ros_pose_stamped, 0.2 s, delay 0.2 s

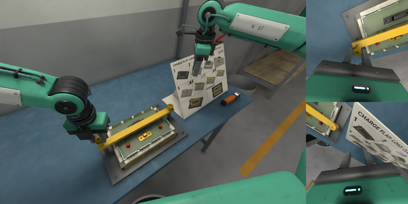R 572 -281 1112, 0 0 -100, 93 -37 0, 40. L 377 138 996, 0 0 -100, -12 -99 0, 28. Base. Head -10 45. Camera 135 -15 1395, 69 -12 -71, -17 -98 0
right_pose: {position: {x: 0.5719, y: -0.2812, z: 1.1118}, orientation: {x: -0.826, y: -0.563, z: -0.001, w: 0.000}}
right_gripper: {position: 0.0402}
left_pose: {position: {x: 0.3767, y: 0.1385, z: 0.9960}, orientation: {x: -0.998, y: 0.060, z: 0.000, w: 0.001}}
left_gripper: {position: 0.0282}
base: {forward: 0.0000, left: 0.0000, turn_left: 0.000}
head: {pan: -0.176, tilt: 0.786}

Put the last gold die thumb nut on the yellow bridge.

right_pose: {position: {x: 0.5720, y: -0.2814, z: 1.1117}, orientation: {x: -0.826, y: -0.563, z: -0.002, w: 0.000}}
left_pose: {position: {x: 0.3798, y: 0.1386, z: 0.9876}, orientation: {x: -0.998, y: 0.060, z: 0.001, w: -0.003}}
left_gripper: {position: 0.0002}
base: {forward: -0.0001, left: -0.0002, turn_left: 0.000}
head: {pan: -0.175, tilt: 0.786}
